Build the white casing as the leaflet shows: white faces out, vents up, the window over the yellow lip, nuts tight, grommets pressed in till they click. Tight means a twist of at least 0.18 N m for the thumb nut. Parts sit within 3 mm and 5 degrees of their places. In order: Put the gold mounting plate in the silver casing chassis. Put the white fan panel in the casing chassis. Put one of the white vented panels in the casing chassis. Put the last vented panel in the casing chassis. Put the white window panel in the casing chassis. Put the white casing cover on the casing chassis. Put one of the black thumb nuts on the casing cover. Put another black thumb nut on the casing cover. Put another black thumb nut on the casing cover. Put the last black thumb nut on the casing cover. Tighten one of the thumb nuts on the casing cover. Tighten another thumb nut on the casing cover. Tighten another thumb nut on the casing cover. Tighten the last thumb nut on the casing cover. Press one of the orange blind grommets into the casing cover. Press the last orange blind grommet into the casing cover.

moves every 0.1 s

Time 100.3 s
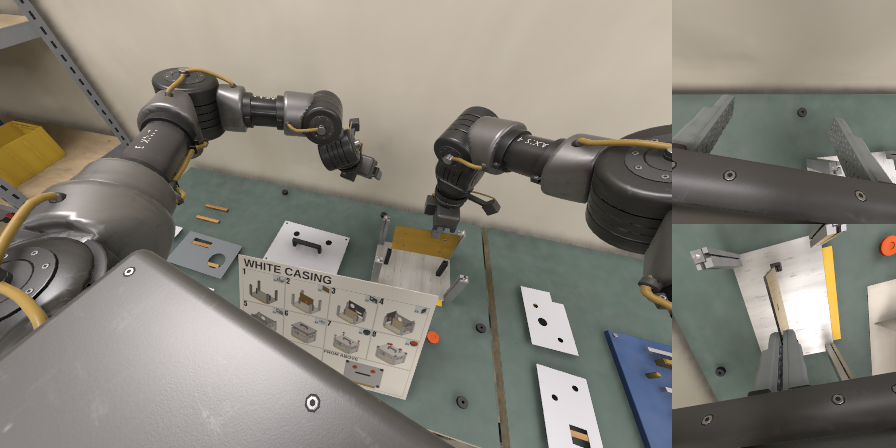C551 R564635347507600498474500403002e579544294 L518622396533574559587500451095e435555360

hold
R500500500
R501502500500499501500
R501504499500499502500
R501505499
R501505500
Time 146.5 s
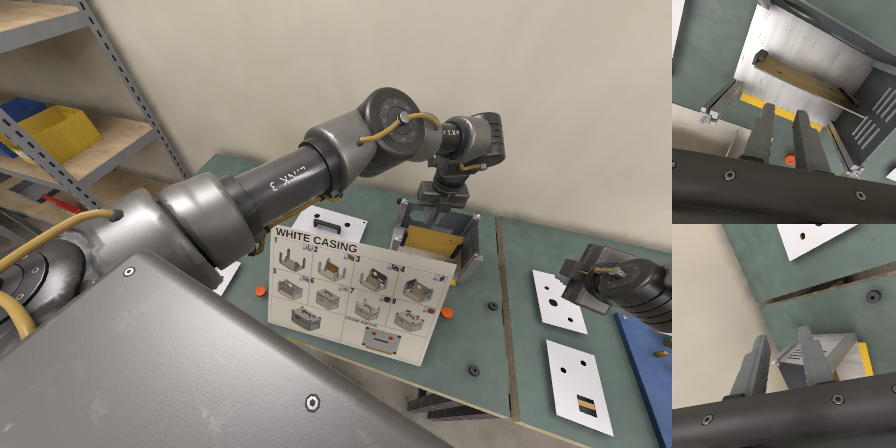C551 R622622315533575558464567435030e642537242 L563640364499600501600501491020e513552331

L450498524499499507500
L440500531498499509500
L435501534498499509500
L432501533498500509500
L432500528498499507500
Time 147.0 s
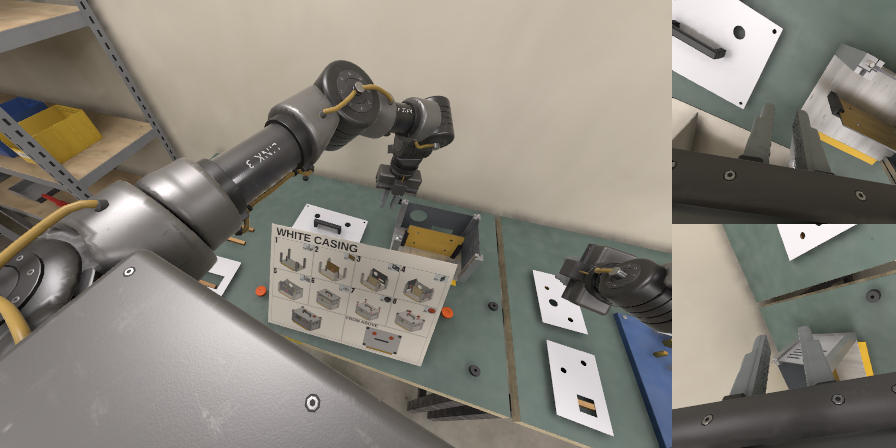C551 R622622315533575558464567435030e643537242 L533640379485599498599515492020e499548343

L431500524498498505500
L429501520
L429503517499498500500
L429504513500497497500e426487524
L430504509500496495500e419492519
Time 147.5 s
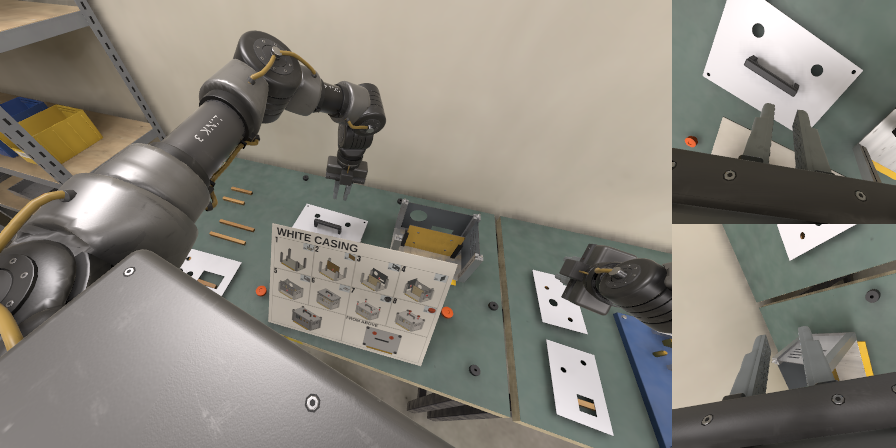C551 R622622315533575558464567435030e643537242 L502641388484599496599516495020e469543357

L430504504500496493500e412499513
L430504502501496491500
L429505500501495491500
L431505498501494490500
L432506494502493489500
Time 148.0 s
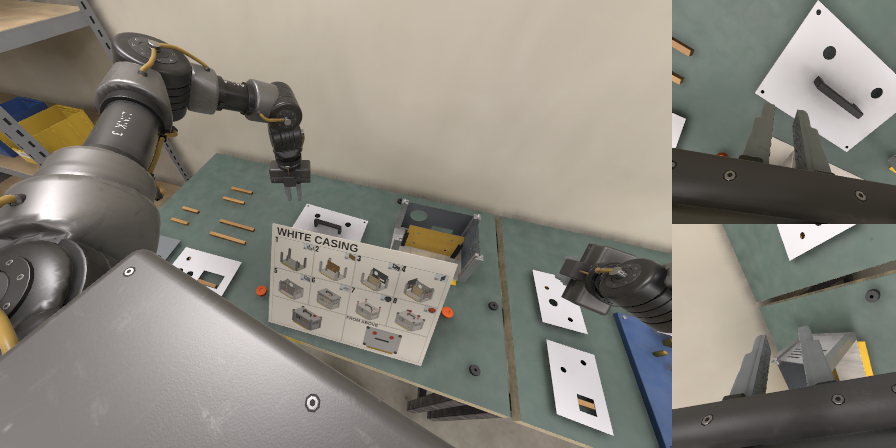C551 R622621315533574558464567435030e643537242 L463644388501600498600499505020e425544358

L433506491503491489500e411514470
L431506487504489489500e412514461
L432505484504488488500e418514452
L433505480505486487500e421513443
L435507477506485487500
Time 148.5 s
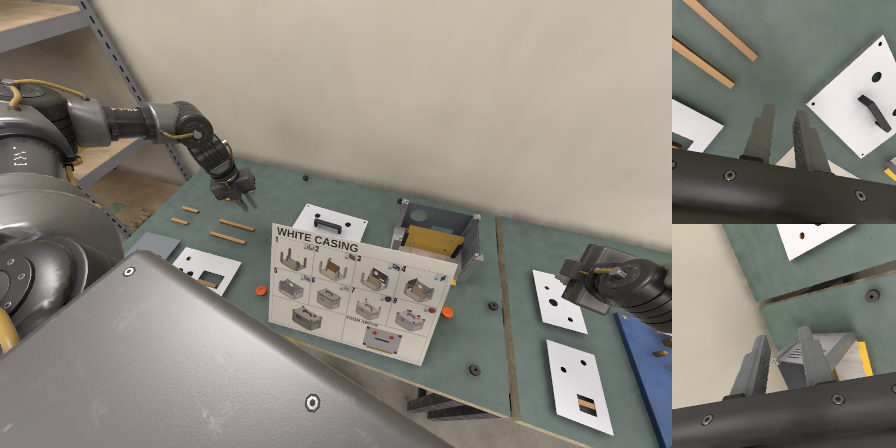C551 R622621315533575558464567435030e643537242 L429647381521597508594478524020e383550337

L437506475506483486500
L437506472507482486500
L438505471507482485500
L439505470507481485500e464513420
L438507471508480486500e473513422
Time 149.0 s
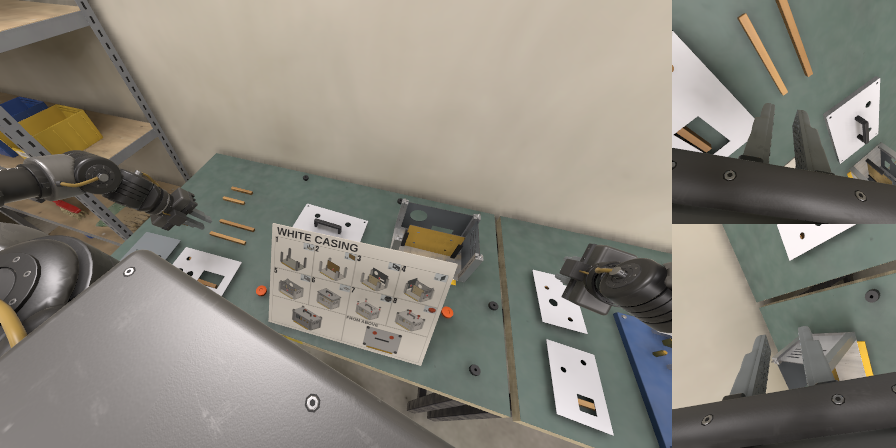C551 R622621315533574558464567435030e643537242 L398650367539588529574452547020e356557299

L438509471509480487500e482517424
L436511473509480488500e490520430
L437514475509479489500e497528437
L436518476510478491500e503533441
L435520476511477492500
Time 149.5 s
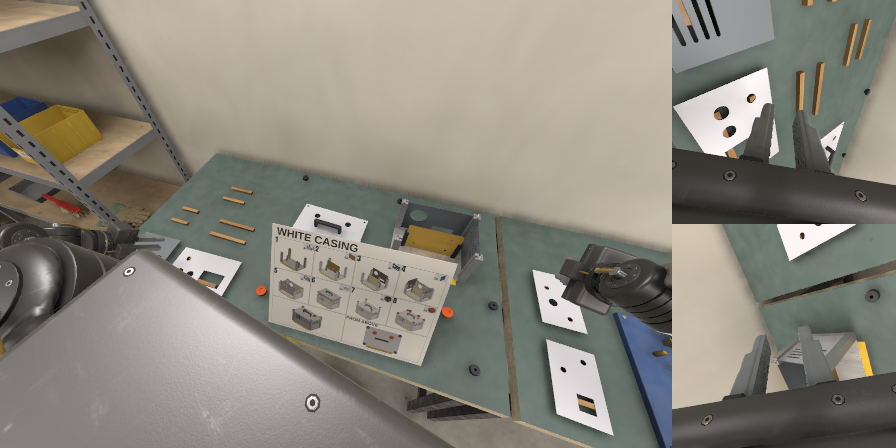C551 R622622315533574558464567435030e643537242 L369656355540574554546433558020e352569265

L436522477511476493500
L438522479511477494500
L447519482509480495500
L460514487507485496500
L478508493504491498500
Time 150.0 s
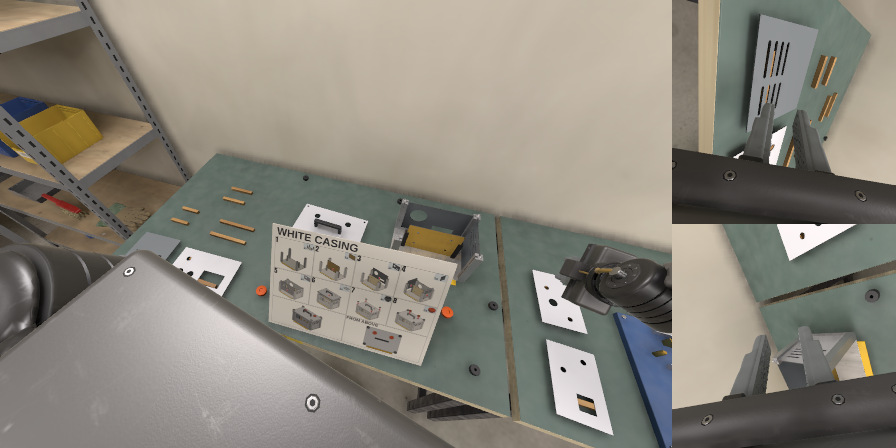C551 R622621315533574558464567435030e643537242 L340666344522559577516419557020e358585250

hold
hold
hold
hold
L500511504
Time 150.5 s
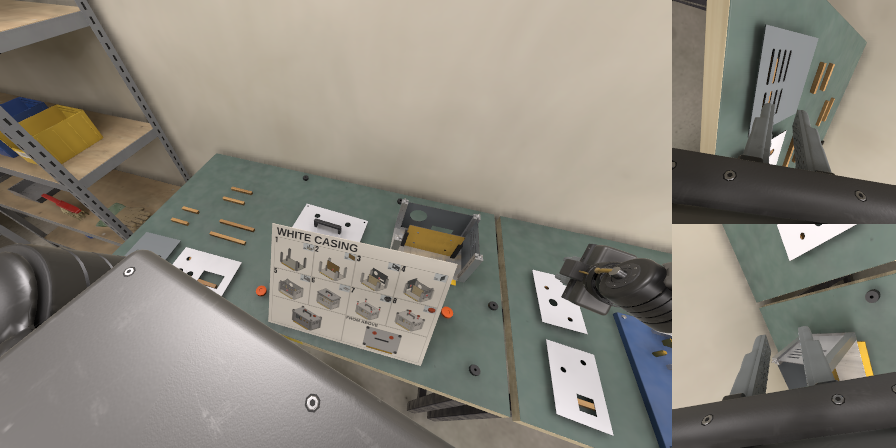C551 R622622315533574558464567435030e643537242 L339666344521559578515419557020e358587249

L500523508
L501527509
L501522507e507519514
L501516504e507516509
L501511503e506512507
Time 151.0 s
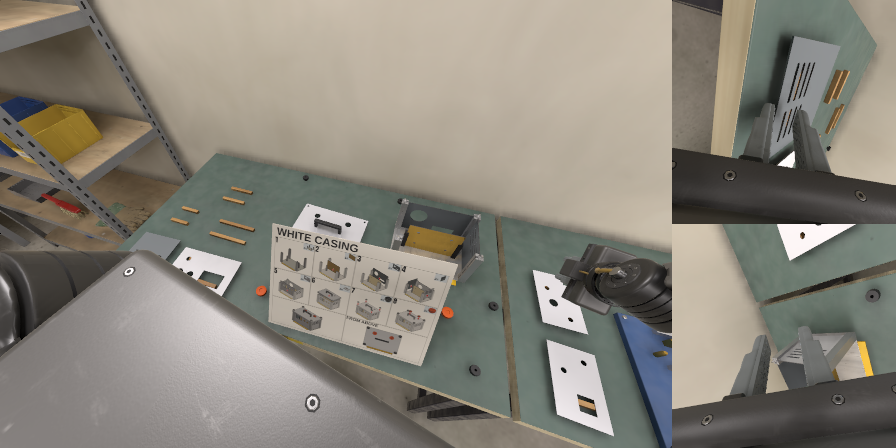C551 R622621315533575558464567435030e643537242 L339678347521558578515419556020e362595256

L501506504e504508506
L502503507e503506506
L502501509e503505505
L502501509e503504506
L501500505e502503504
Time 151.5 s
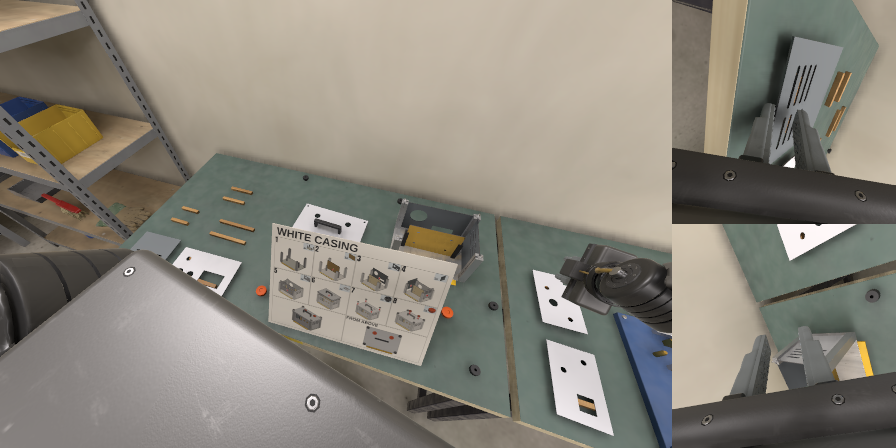C551 R622621315533574558464567435030e643537242 L340679351521559578515419557020e363599259

L501499503e502503501
L501497503501500500500e502503498
L501493503502500500480e502502496
L501491503503500499500
L501491502504500499500
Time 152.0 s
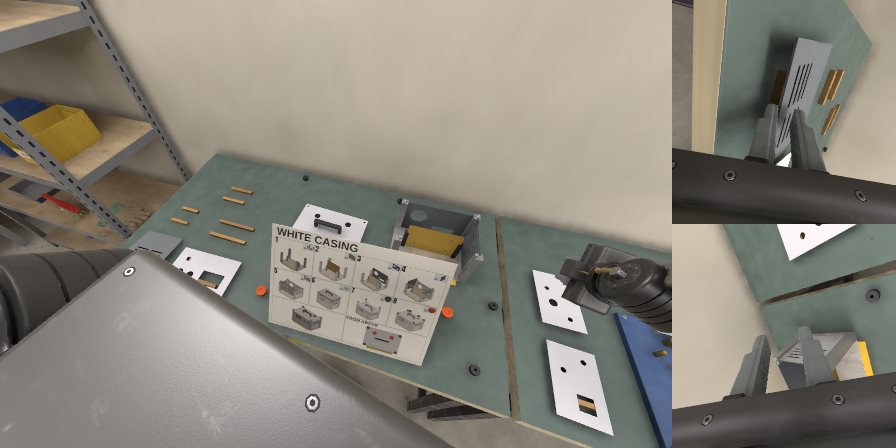C551 R622621315533574558464567435030e643537242 L341676352522556580515417554007e364600258

hold
hold
hold
hold
hold
hold
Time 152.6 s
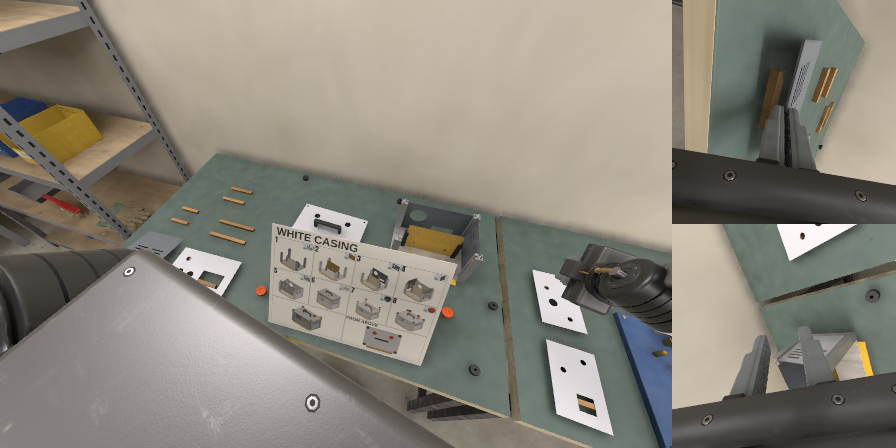C551 R622622315533574558464567435030e643537242 L341675353522554581515416552003e364600258

hold
L500490501501500499500
L500477502503500499500
L500464501500500500500
L502456501496500502500
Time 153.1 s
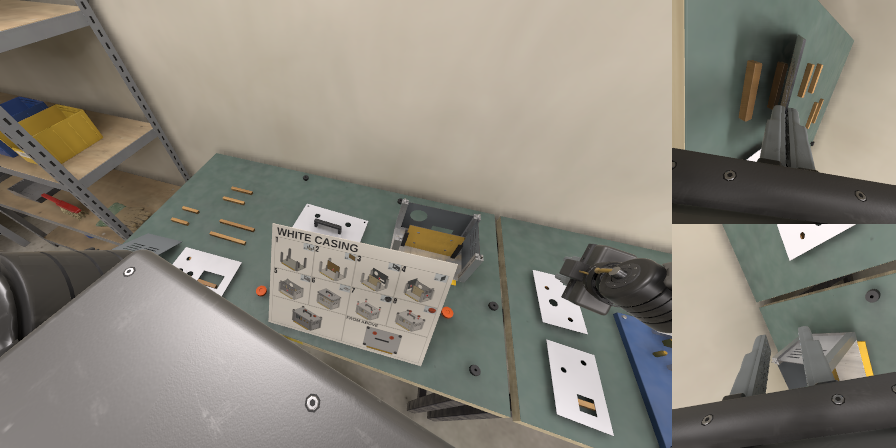C551 R622621315533574558464567435030e643537242 L341665353522553582514415551001e363597254

L510450505494501503500
L521451509493503504500
L539458517494506505500e490476498
L553468522495508506500e493485507
L561475526496510507500e493488516
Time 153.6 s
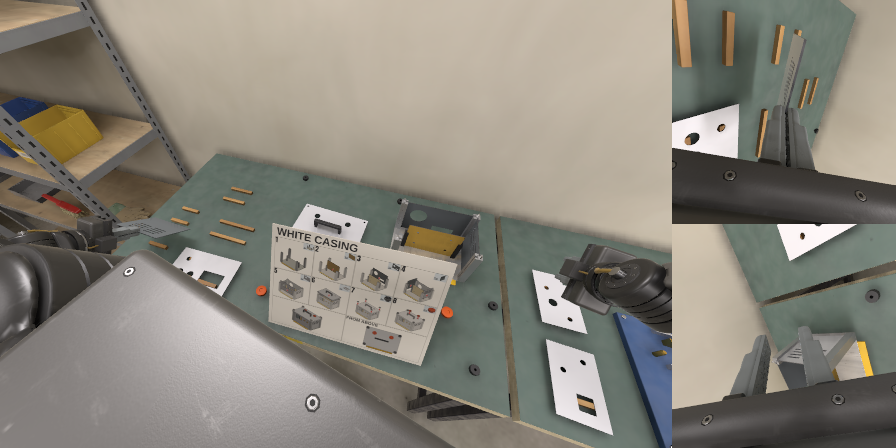C551 R622622315533574558464567435030e643537242 L358645360523564574526423559001e357584250

L562478525496511508500e492487523
L565480523496513508500e492487531
L565481521496514509500e493486537
L567483520497516510500
L567484520498517510500
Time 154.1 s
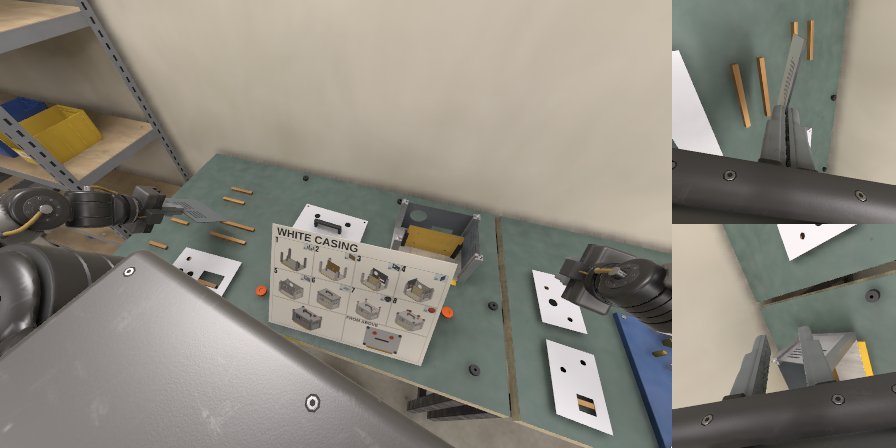C551 R622622315533574558464567435030e643537242 L390636371527573563551434554001e354577266

L568485519497518510500
L568486518497518511500e505476566
L568486517497518511500
L567485516497518511500
L567485514497518511500
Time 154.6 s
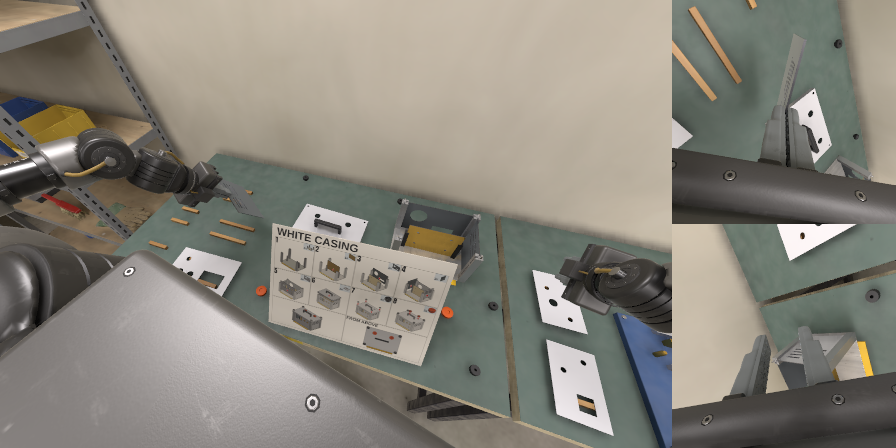C551 R622622315533574558464567435030e643537242 L424629380530582550577449537001e357563300

L568486512496518511500
L569487508495517510500
L570487506495517511500
L569487504495516511500
L569487502494515511500
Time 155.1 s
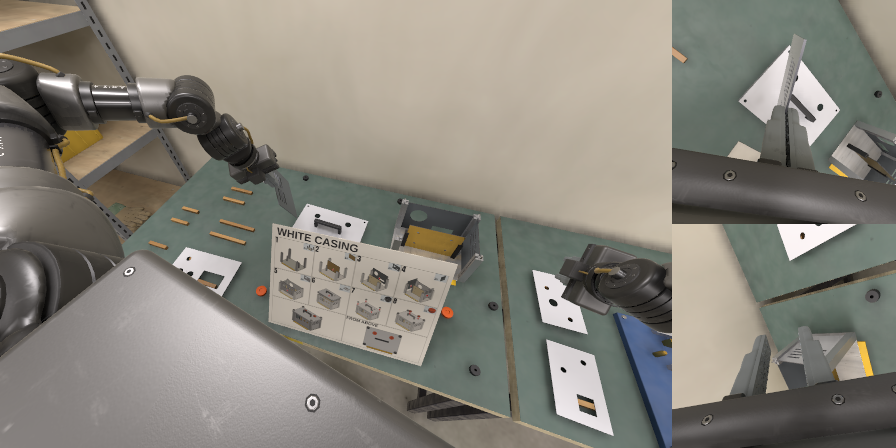C551 R622622315533574558464567435030e643537242 L458623384526591534593468516001e383543337

L568487499494514511500
L569487496494514512500
L569488494493514512500e587472531
L569488493493514512500e589475522
L567488493494513511500e588478512
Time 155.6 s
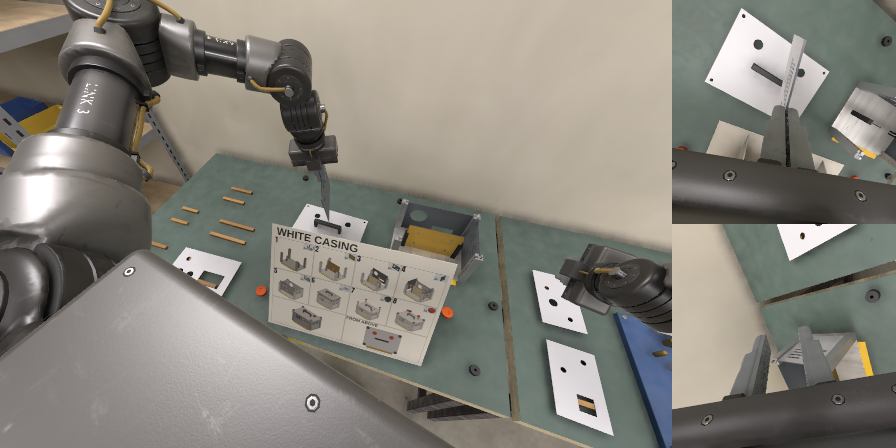C551 R622622315533575558464567435030e643537242 L493617382512598517599488495001e424528355

L568488492494513510500
L568488491495512509500
L568488488495510507500
L569489486496509505500
L568490485497508503500
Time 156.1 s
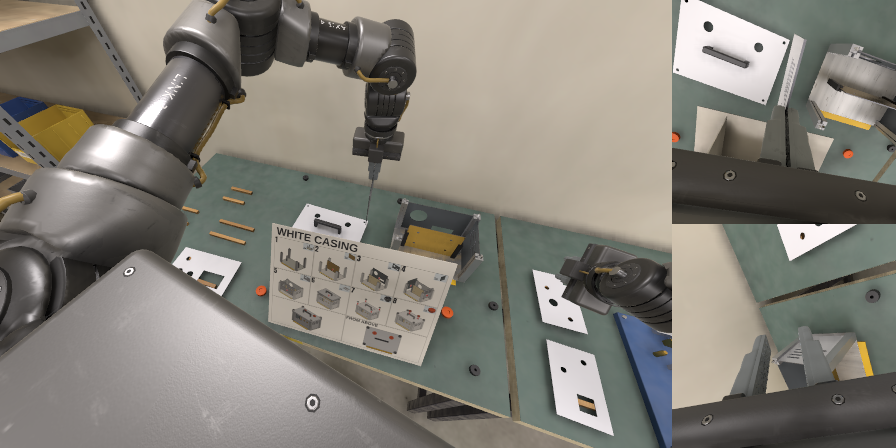C551 R622621315533575558464567435030e643537242 L527611377501600507597500477001e467523354

L565492484498507501500
L558495485498505500500
L539507489500503499500
L518518494502501499500
L504516498503501499500
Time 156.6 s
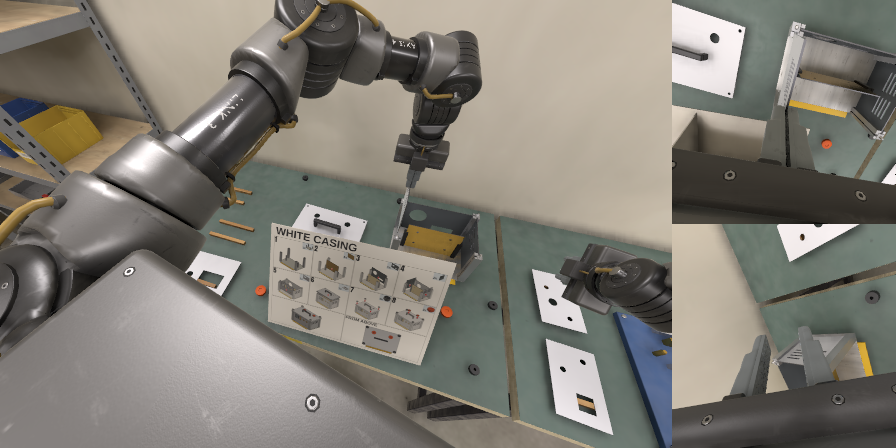C551 R622622315533574558464567435030e642537243 L547614371501600506596501471001e490527346

hold
hold
hold
hold
hold
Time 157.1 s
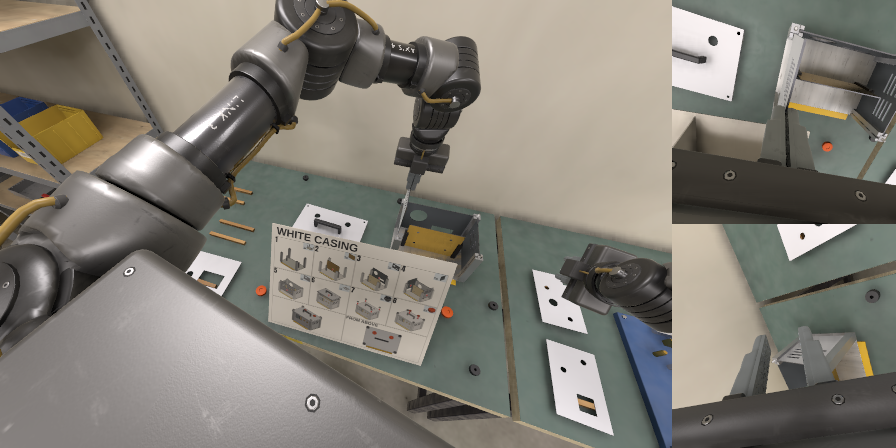C551 R622621315533574558464567435030e643537242 L548615371502600507595500470001e490528346

L499500500499500500500
L500500502
L501501503498499500500
L502502503
L502504502499500501500
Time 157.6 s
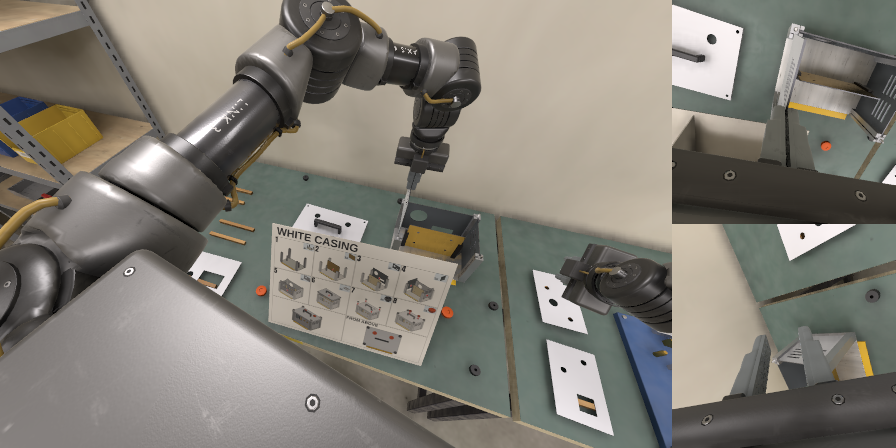C551 R622621315533574558464567435030e643537242 L548616372502600505596500471001e492529345

L501506501
L500506500
L499505499
L499503500500499500500
L500501500500498500500
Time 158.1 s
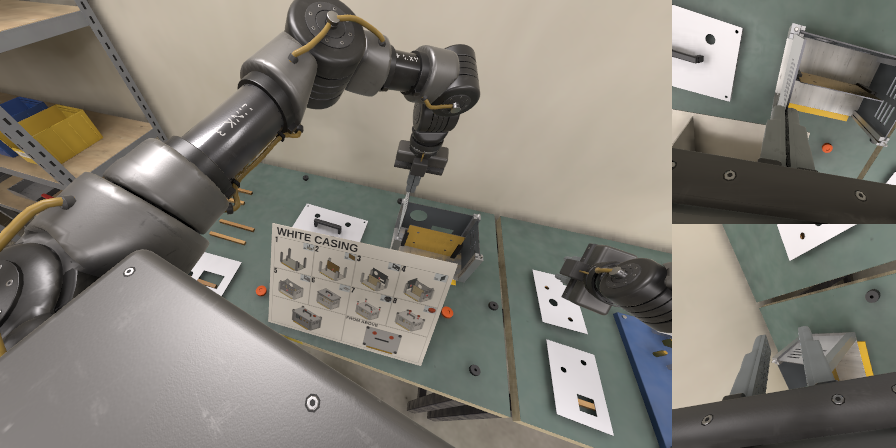C551 R622621315533574558464567435030e643537242 L548618372501600505596500472001e493531345

L501500499500498500500
L501501499
L500502498499500500500
L498503498499501500500
L498503498499501500500
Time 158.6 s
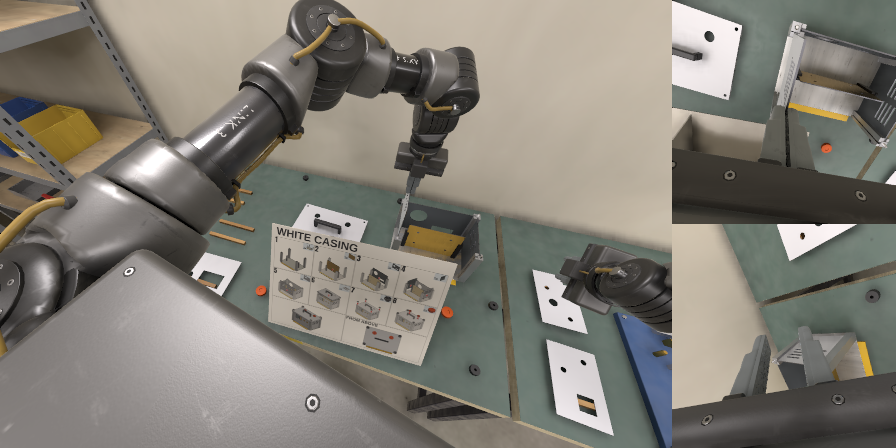C551 R622621315533574558464567435030e643537242 L548619372501600504596500472001e493532345

L499503498499501500500
L500502498499501500500
L501502498499502500500
L501502499
L500503499498502501500
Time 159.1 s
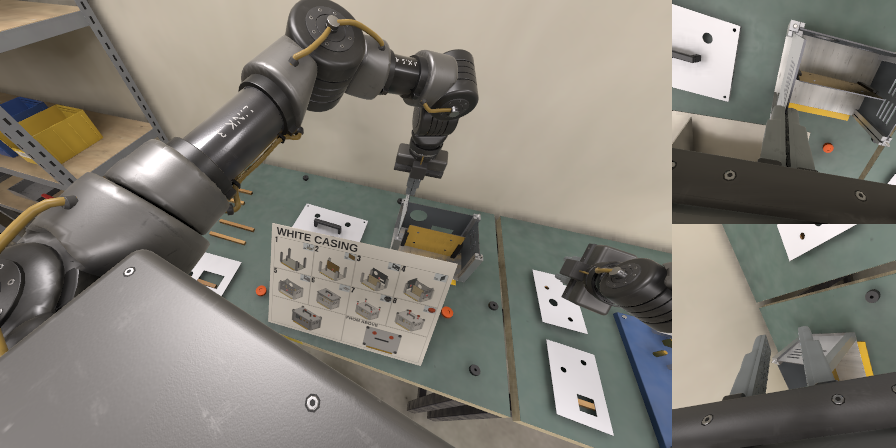C551 R622621315533574558464567435030e643537242 L548620372501600504595500470001e493532345

L499503500498500501500
L499504500498499500500
L500504501498499500500
L500504502497499501500
L501504502497500501500
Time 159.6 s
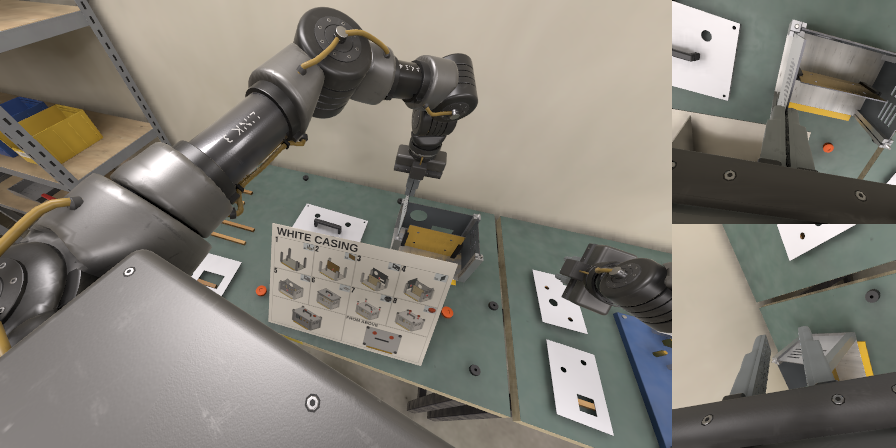C551 R622621315533574558464567435030e643537242 L549622373500600501596500471001e495534344

L501504502
L500502501499500500500
hold
hold
hold
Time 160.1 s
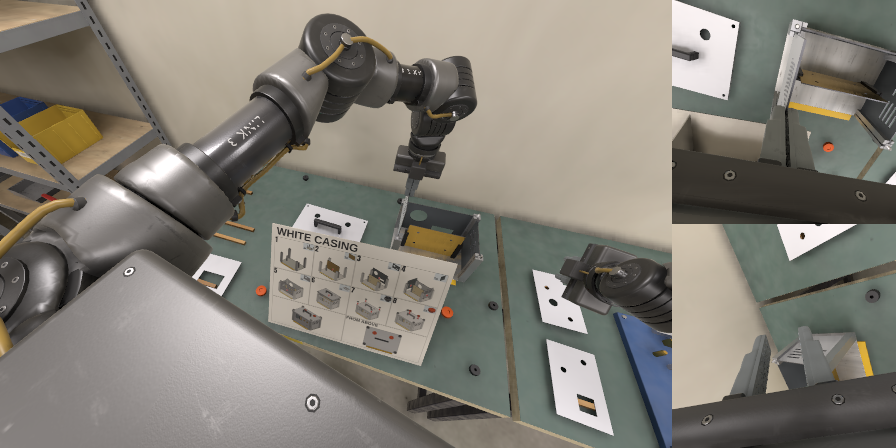C551 R622621315533574558464567435030e643537242 L549623373500600499596500471001e497536344

hold
L500513500
L500526500499500500500
L500537499
L500538499
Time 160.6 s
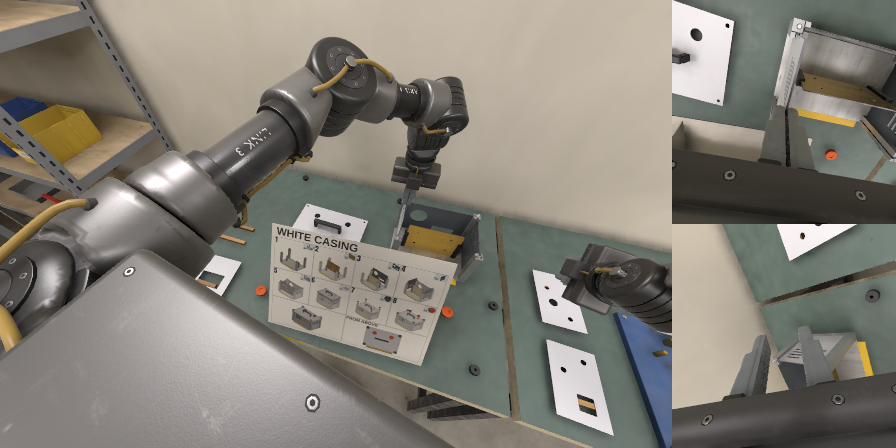C551 R622621315533575558464567435030e643537242 L549633373500600499596500471001e498542344

L499539499
L499538499
L499532499
L500524499
L500515498
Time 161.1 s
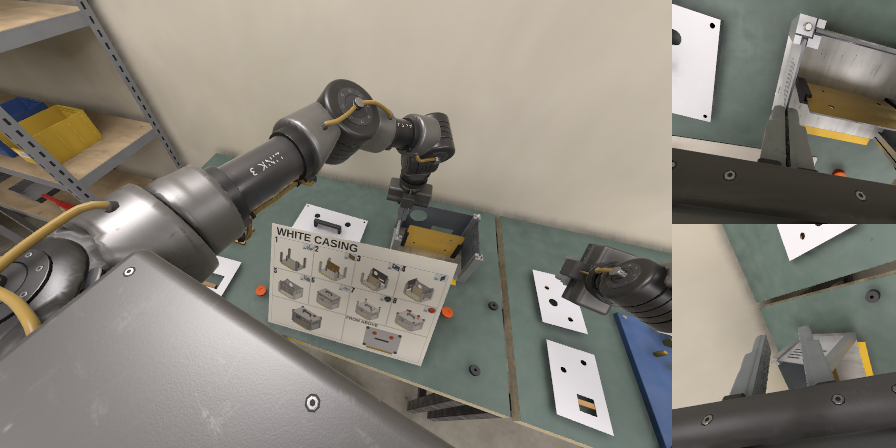C551 R622621315533575558464567435030e643537242 L549649373500600499596500471001e500554343

L499509498500500500519
L499504498
L499502499
hold
hold
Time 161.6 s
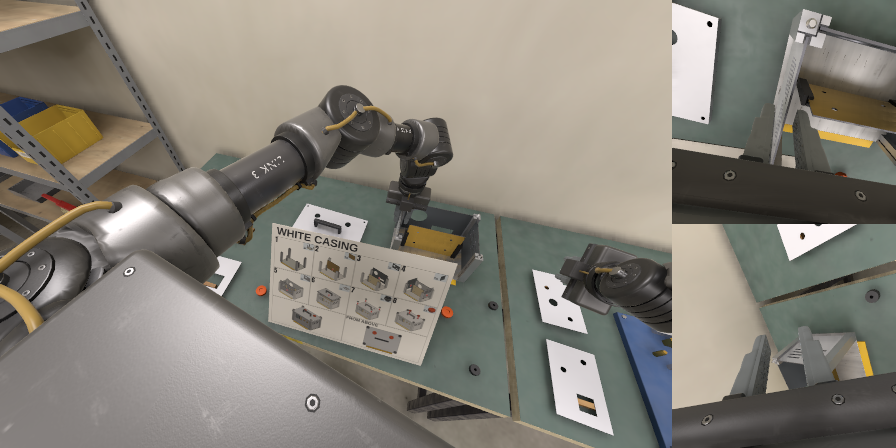C551 R622621315533574558464567435030e643537242 L549651373500600499596500471020e500556343

hold
L500488500
L499477499500501500500
L494470496497507495500e475470517
L487472491493514490500
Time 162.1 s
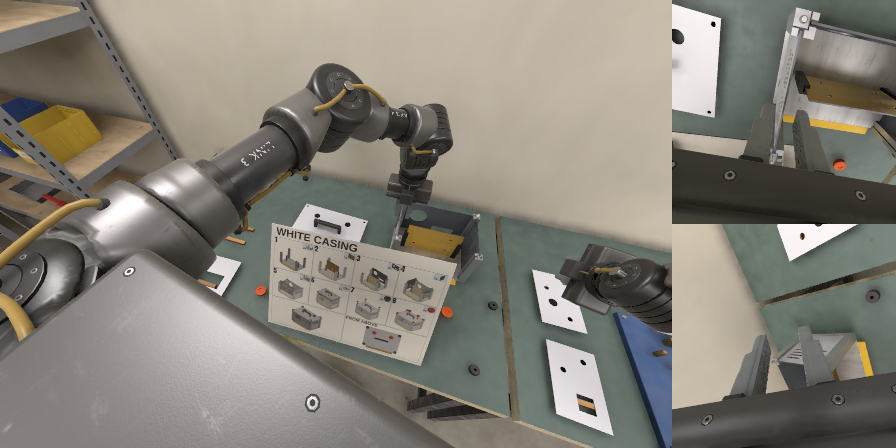C551 R622622315533574558464567435030e642537243 L547643372504600496594495465020e496550345

L477480488487517482500
L471492485482516476500
L466501485477508472500
L466504486473500470500
L467504488471495471500
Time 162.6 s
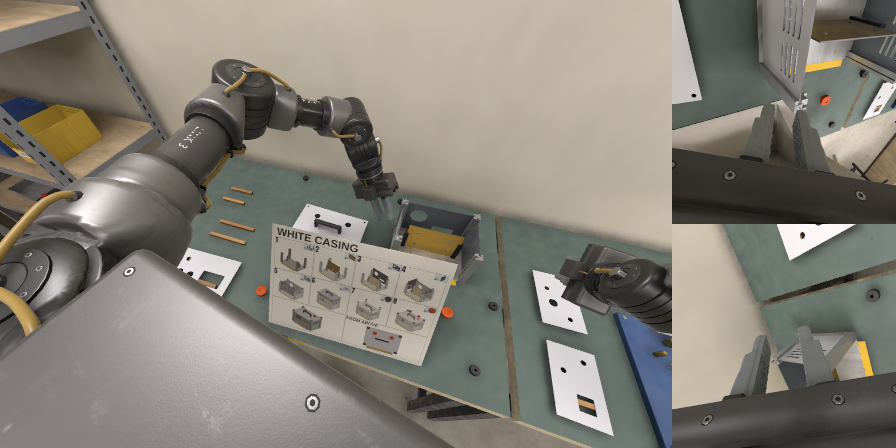C551 R622622315533575558464567435030e643537242 L533640365542582462575445464020e458553359

L466504489471493471500
L463504489473491471500
L458505489474487471500
L453505490478483471500
L449506492481479473500
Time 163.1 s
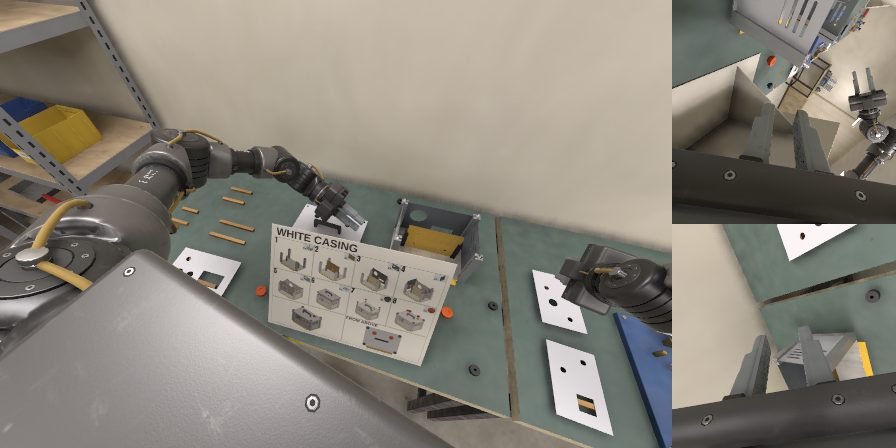C551 R622622315533575558464567435030e643537242 L514642360581532451540409507020e421579353

L447507493486475476500e424544451
L449507493489473480500
L449508492492471483500
L449509493494469485500
L444511493495467488500
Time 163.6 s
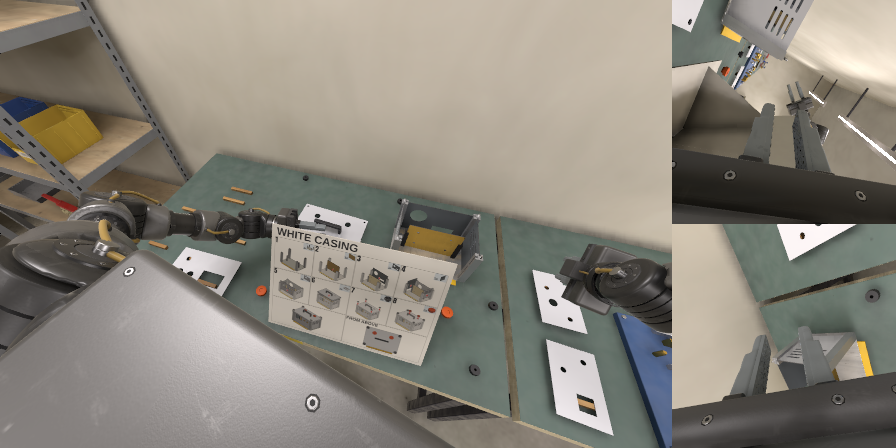C551 R622622315533574558464567435030e643537242 L491645357599501487505405530020e389596328

L436513491495464491500
L430513488496463494500
L427514484496465499500
L426515482495468504500
L427516480494471510500e474480472
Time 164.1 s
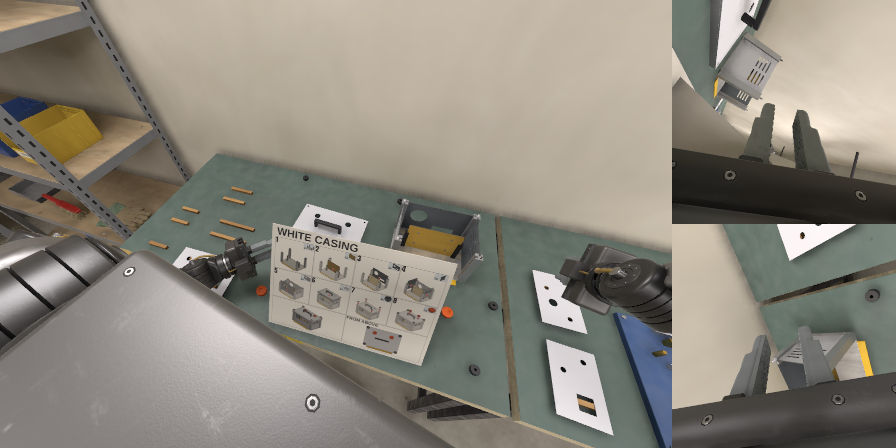C551 R622622315533574558464567435030e643537242 L454652350588499548481407532020e370596303

L426517477493473514500
L426517475492476518500
L426517473491479521500
L426516472490481523500
L426516471489481524500
